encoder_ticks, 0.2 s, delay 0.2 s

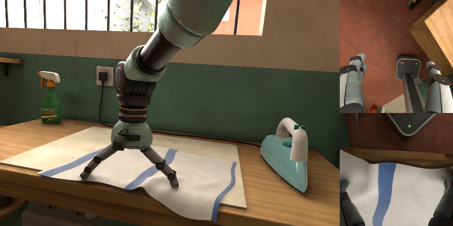R joints -26 22 87 23 -61 -52, 234 -370 -3, 1 1 -100, 63 78 1, 126, tips 0 -102 126, 12 101 129, -12 103 128. L joints 24 0 77 0 -101 90, 545 237 202, 0 0 -100, 0 -100 0, 126, tips 0 75 145, 12 -74 147, -12 -74 147. Torso joints 924. Camera -226 -174 249, 83 -53 -17, -52 -85 7
1752,2294,3044,2305,1355,1452,126,0,-102,126,12,101,129,-12,103,128,2321,2047,2925,2047,898,3072,126,0,75,145,12,-74,147,-12,-74,147,924

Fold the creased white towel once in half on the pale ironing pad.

1738,2284,3059,2292,1350,1427,126,0,-100,126,12,102,128,-12,102,129,2321,2047,2925,2047,897,3072,126,0,75,145,12,-74,147,-12,-74,147,924
